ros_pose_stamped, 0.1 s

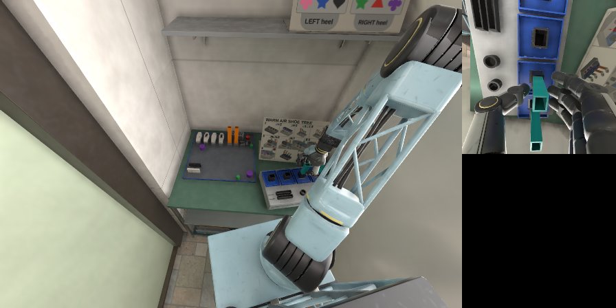R 457 -362 156, 8 3 -100, 99 -7 8, 34, tips 0 -30 176, 30 32 178, 0 27 179, -30 32 178. Base. Camera 15 186 951, 62 -14 -77, -22 -98 0
pose: {position: {x: 0.4567, y: -0.3618, z: 0.1557}, orientation: {x: 0.730, y: 0.682, z: 0.039, w: 0.018}}
gripper: {position: 0.0341}
thumb: {thumb_x: 0.0000, thumb_y: -0.0301, thumb_z: 0.1762}
index: {index_x: 0.0303, index_y: 0.0323, index_z: 0.1784}
middle: {middle_x: 0.0000, middle_y: 0.0274, middle_z: 0.1786}
ring: {ring_x: -0.0303, ring_y: 0.0319, ring_z: 0.1784}
base: {forward: 0.0000, left: 0.0000, turn_left: 0.000}

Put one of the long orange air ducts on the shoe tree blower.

pose: {position: {x: 0.4561, y: -0.3607, z: 0.1675}, orientation: {x: 0.730, y: 0.682, z: 0.039, w: 0.018}}
thumb: {thumb_x: 0.0000, thumb_y: -0.0297, thumb_z: 0.1754}
index: {index_x: 0.0303, index_y: 0.0293, index_z: 0.1784}
middle: {middle_x: 0.0000, middle_y: 0.0282, middle_z: 0.1779}
ring: {ring_x: -0.0303, ring_y: 0.0289, ring_z: 0.1784}
